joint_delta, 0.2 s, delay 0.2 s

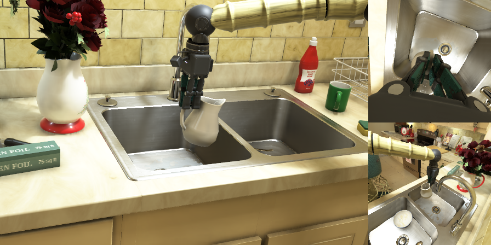R joints 132 44 39 85 -57 -75 -23, 822 -397 1044, 1 5 -100, 72 -69 -2, 11. Torso joints 583. Camera 400 843 1549, 30 -87 -40, -92 -37 10

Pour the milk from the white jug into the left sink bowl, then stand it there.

R424423469450478465513489
